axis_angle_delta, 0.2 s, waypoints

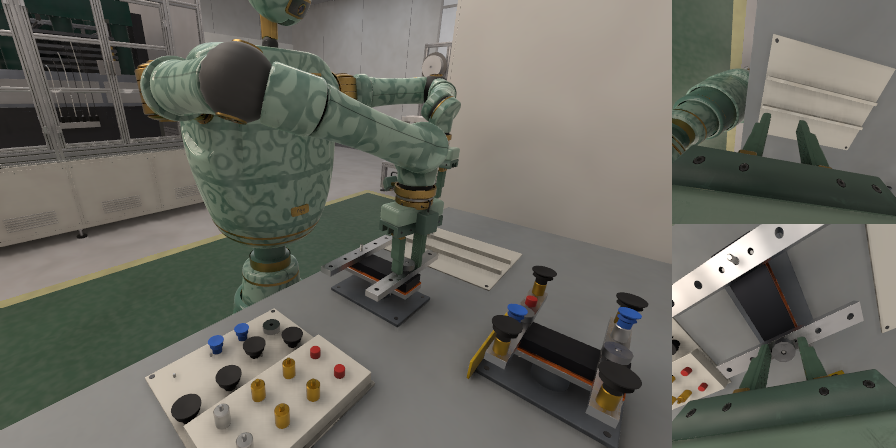R 490 -29 98, 0 1 -100, 23 97 1, 38. L 367 271 150, 0 0 -100, 100 1 0, 37. Base. Camera 754 -508 393, -63 67 -38, 72 69 2

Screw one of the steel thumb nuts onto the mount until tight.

right position: 0.0 -0.1 0.0; rotation: 0.00 0.01 1.00 5.7; gripper: 2.2
left position: 0.0 0.0 0.0
base: 0.0 0.0 0.0
